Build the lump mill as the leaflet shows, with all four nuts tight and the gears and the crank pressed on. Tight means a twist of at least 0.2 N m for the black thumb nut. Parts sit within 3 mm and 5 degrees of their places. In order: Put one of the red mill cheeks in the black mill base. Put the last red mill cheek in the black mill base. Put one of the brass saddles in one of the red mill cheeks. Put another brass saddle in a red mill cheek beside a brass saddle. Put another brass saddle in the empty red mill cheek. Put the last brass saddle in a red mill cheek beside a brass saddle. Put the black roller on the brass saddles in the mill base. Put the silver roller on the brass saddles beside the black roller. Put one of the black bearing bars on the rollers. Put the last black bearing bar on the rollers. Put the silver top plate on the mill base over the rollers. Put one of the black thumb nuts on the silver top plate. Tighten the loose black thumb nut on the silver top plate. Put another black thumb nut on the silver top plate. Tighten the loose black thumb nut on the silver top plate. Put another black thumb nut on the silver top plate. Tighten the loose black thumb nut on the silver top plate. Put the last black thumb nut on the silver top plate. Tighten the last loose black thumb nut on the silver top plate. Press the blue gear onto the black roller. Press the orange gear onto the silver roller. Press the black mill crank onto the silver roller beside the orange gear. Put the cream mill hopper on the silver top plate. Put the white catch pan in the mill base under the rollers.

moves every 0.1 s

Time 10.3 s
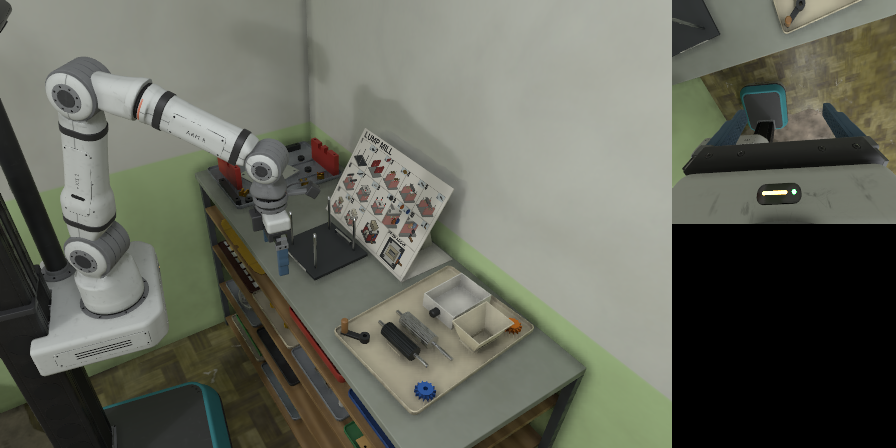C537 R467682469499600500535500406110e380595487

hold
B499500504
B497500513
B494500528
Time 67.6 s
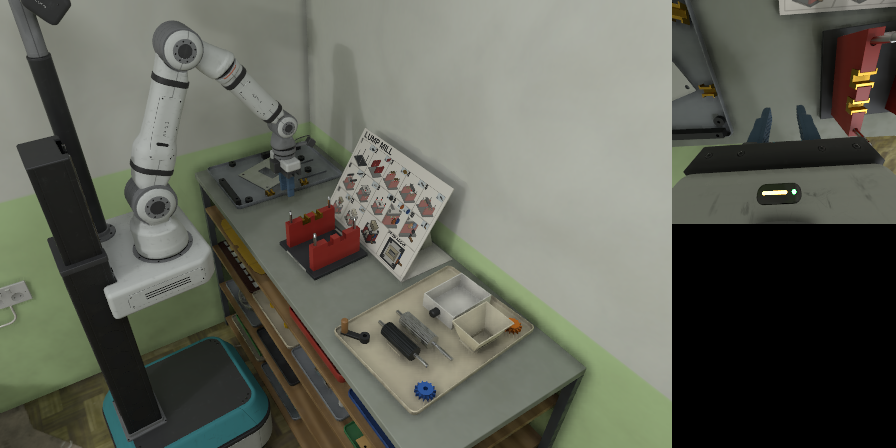C537 R461724600500600499553499415035e407599563

R469504558501504500500
R470507557501503500500
R471512554501503501500
R476519546
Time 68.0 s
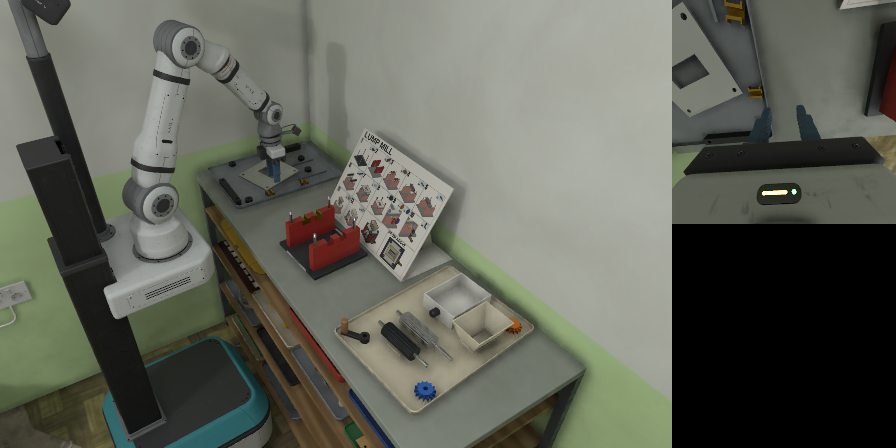C537 R449727623500600499549499413035e405602574

R482525536
R489527522
R494525511
R498516504
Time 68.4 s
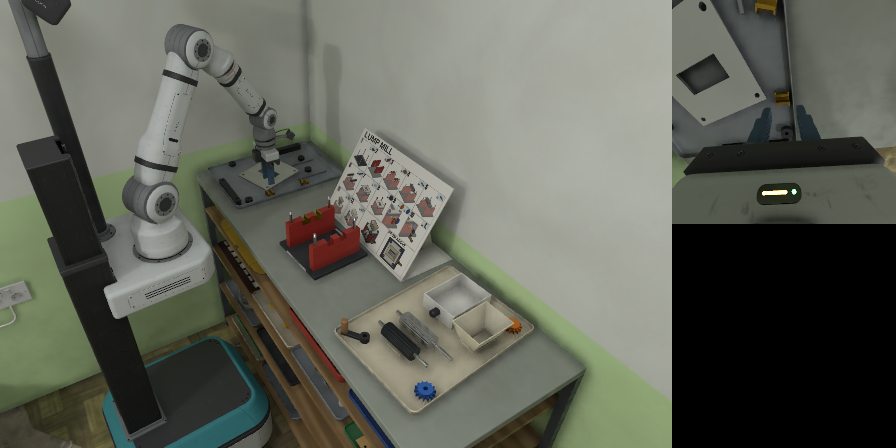C537 R443738634499600499548500412035e408607585

hold
hold
hold
hold
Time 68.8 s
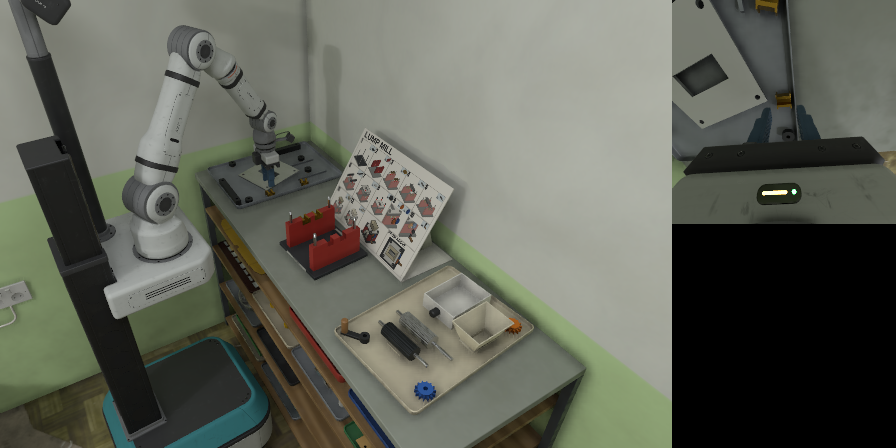C537 R443739634499600500548500412035e409608586

R500511501500500500497
R501521501
R501525501
R500520500
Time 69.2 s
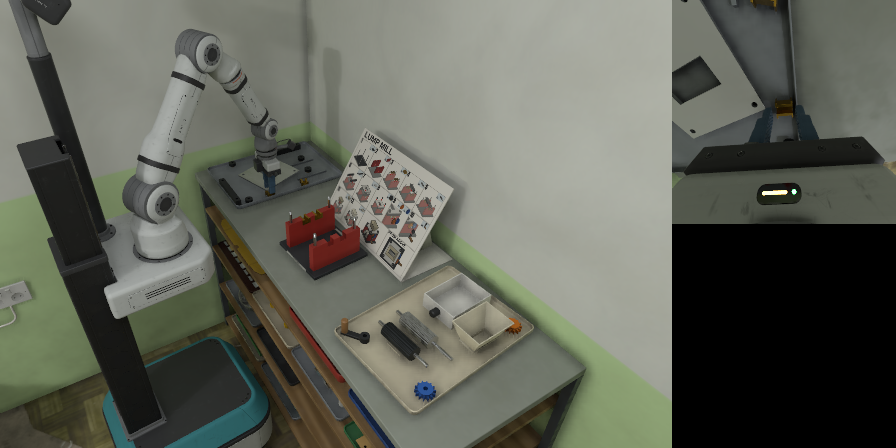C537 R444747634499600500548500412032e412611590

R499511499
hold
R500500500
hold
R500500500500500500468
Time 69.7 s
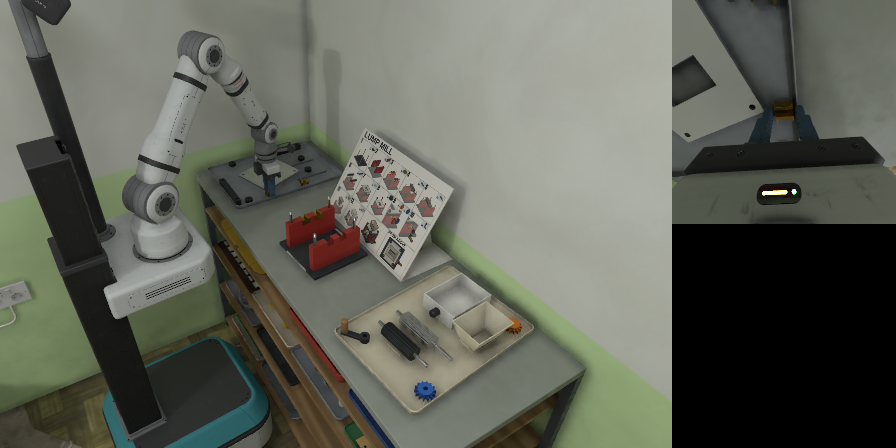C537 R443749634499600500548500412032e413613592

hold
hold
hold
R500498500
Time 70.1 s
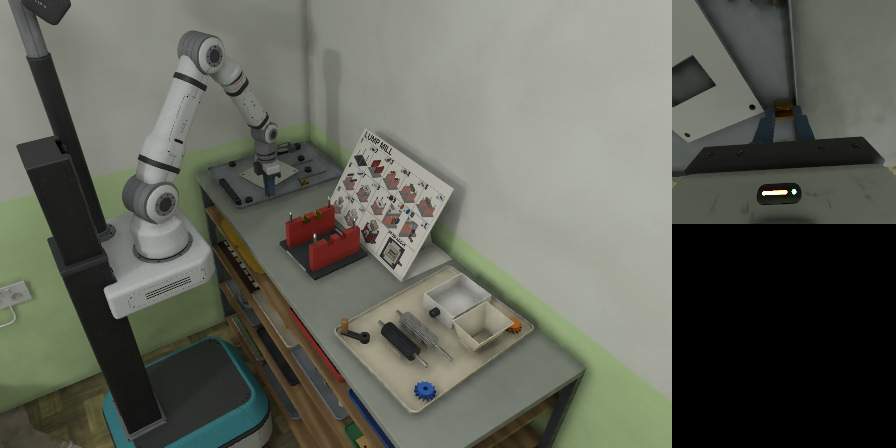C537 R443749634499600500548500412025e413613592

R500491500
R500482500
R500474500
R500469501
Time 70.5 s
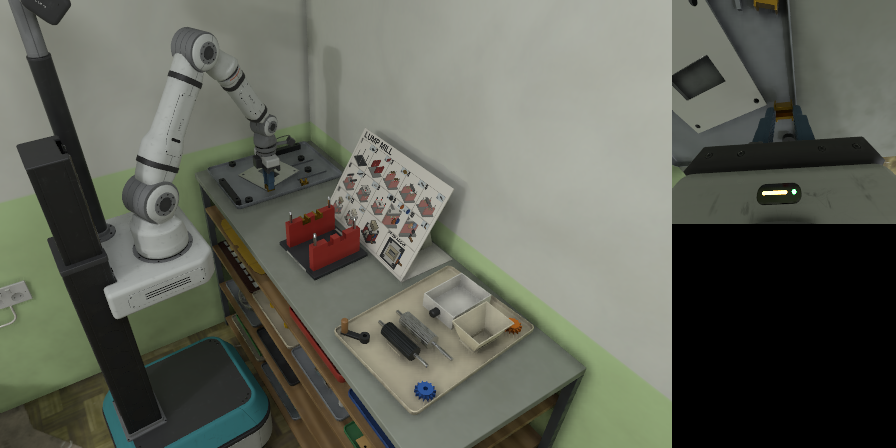C537 R443741634499600500548500412025e410610588

R500473501
R500480500
R500490500
hold
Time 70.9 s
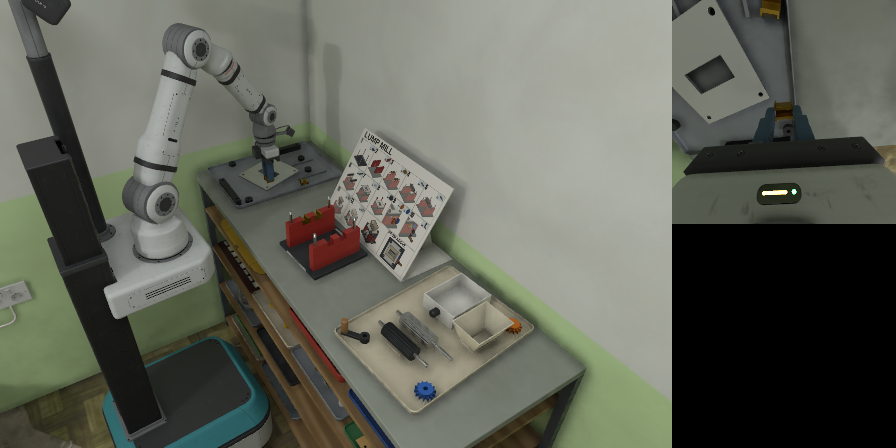C537 R443734635499600500548500412025e407606584

hold
R502488497
R505476492
R514469479
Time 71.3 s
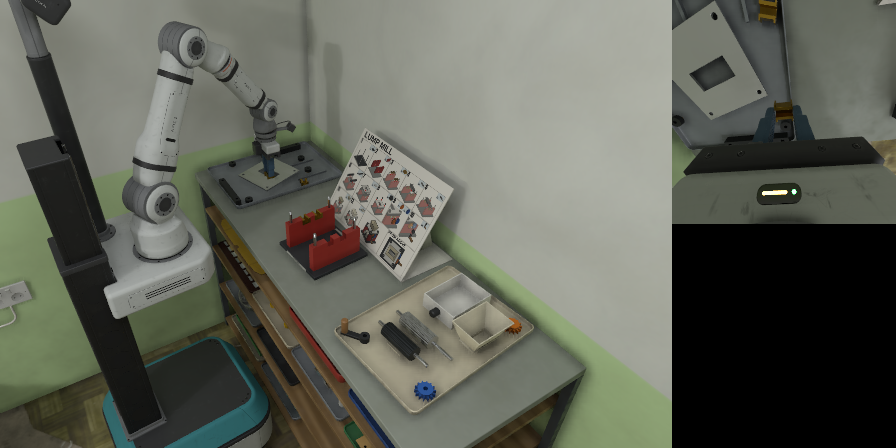C537 R445728632499600500548500412025e405604580

R523471467
R531477457502500499500
R534484451503499499500
R535491449504498499500
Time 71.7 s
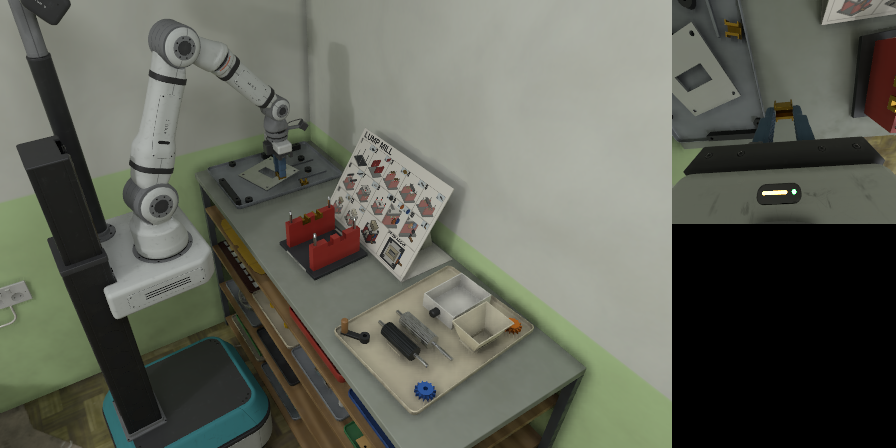C537 R458719614499600504549503413025e404599567

R536496450504498499500
R537499449505498498500
R537500448505498498500
R537500447505498498500
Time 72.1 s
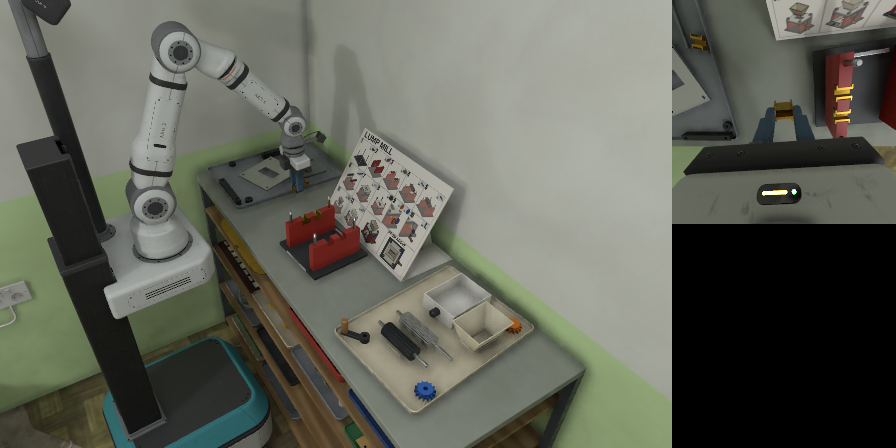C537 R472718592501599512552509415025e407598557

R538500448505498498500
R538500449505498498500
R538500449504499499500
R538501449504499499500
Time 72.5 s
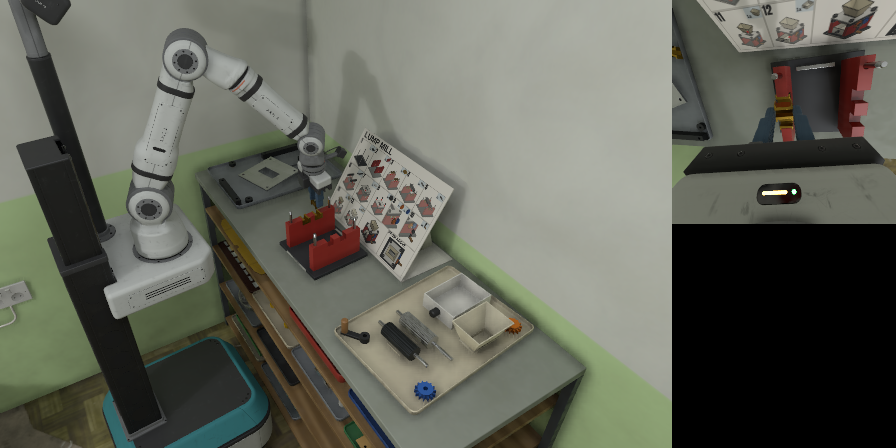C537 R488718571502598519554515417025e415600549

R537502449504499498500
R534503453503499498500
R530505459502499499500
R523508469
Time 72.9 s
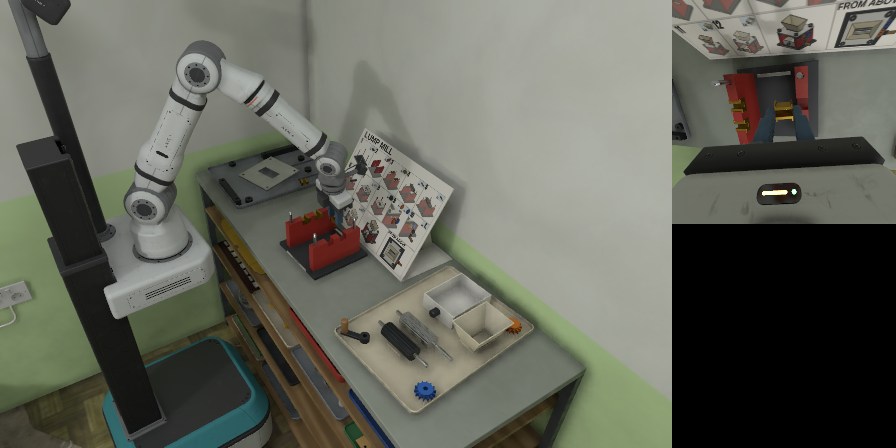C537 R501720552503597524556518419025e425604541

R515510479
R507506490
R503502496
hold
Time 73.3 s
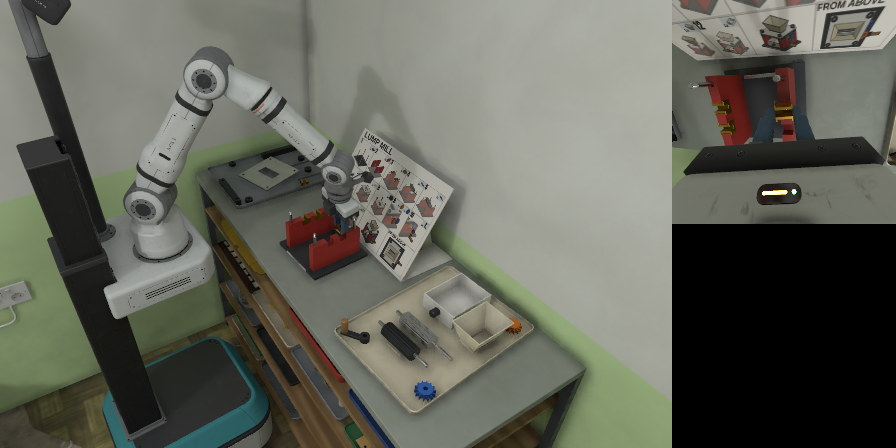C537 R504722548504597523556517419025e429607539

hold
R500504500
R500509500
R500509500
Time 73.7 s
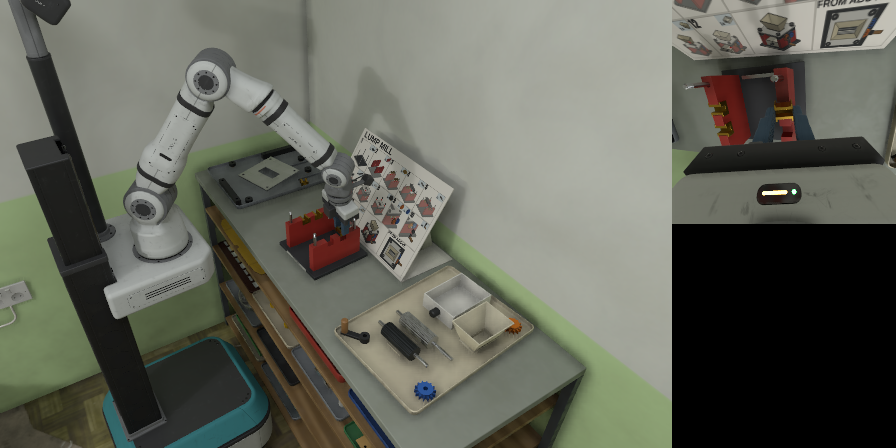C537 R504724548504597523556517419025e430607538

R500505500
R498501500
R497500500
R496500500
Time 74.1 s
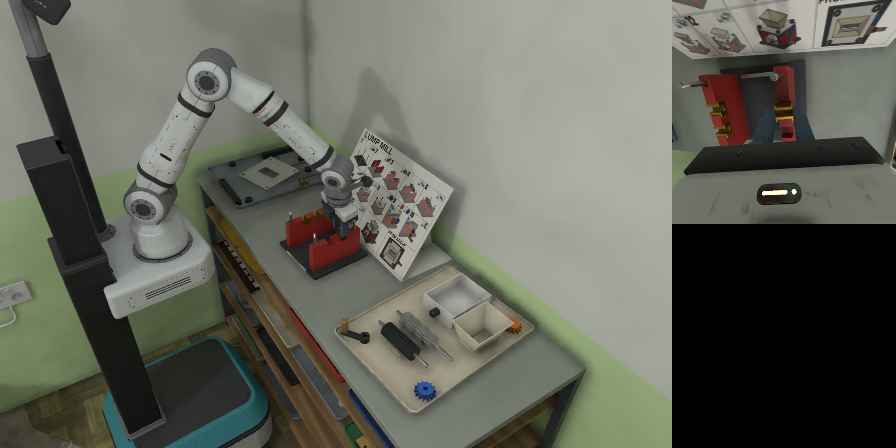C537 R503725548504597523556517419025e430608538

R497500500499500500500
R497501500497500501500
R497501501494499502500
R498501501491499503500
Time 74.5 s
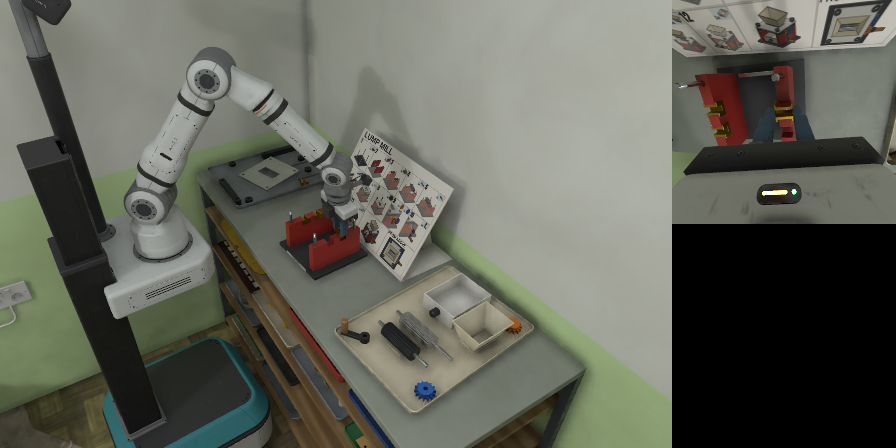C537 R503725548503598517556513418025e430607540

R498502501490499503500
R498503501489500503500
R499504501489500502500
R499506501491500502500
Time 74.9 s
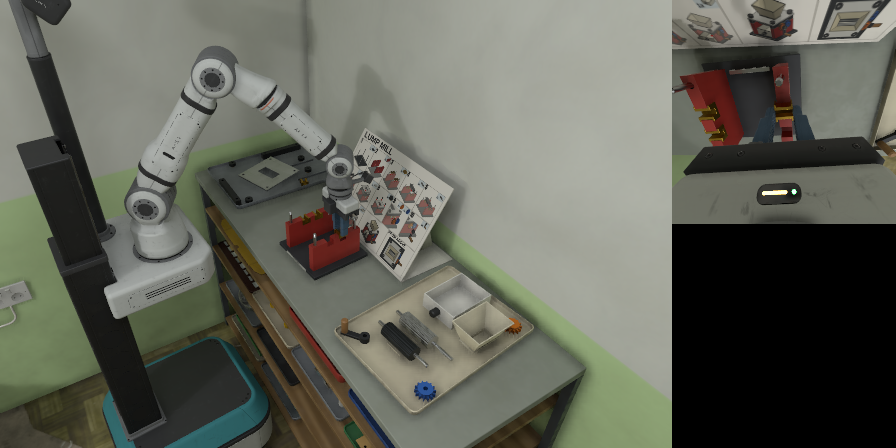C537 R503727549500600502556502417025e431608544

R499508500495500502500
R500509500498500501500
R500507500
R500504500
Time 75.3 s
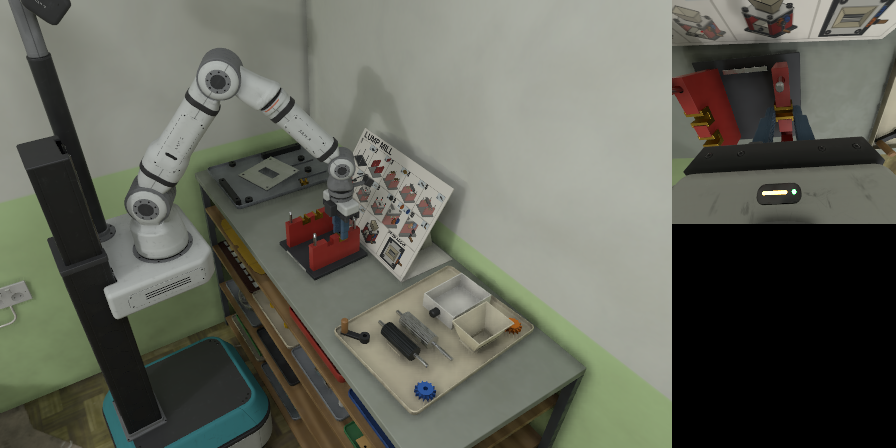C537 R503730549499600499556500417025e434610545

hold
hold
R499501500500500500514
R499501500500500500511
hold
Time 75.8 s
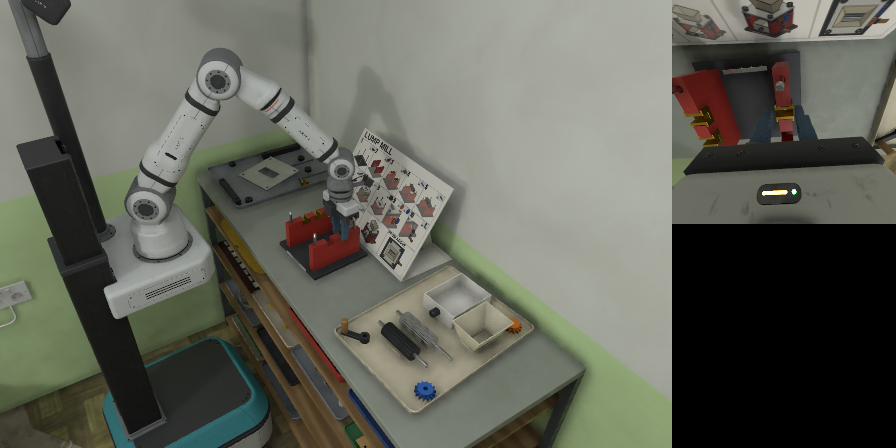C537 R503730549499600499556500417035e434610545

hold
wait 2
R499495502
R496487504
R487484513
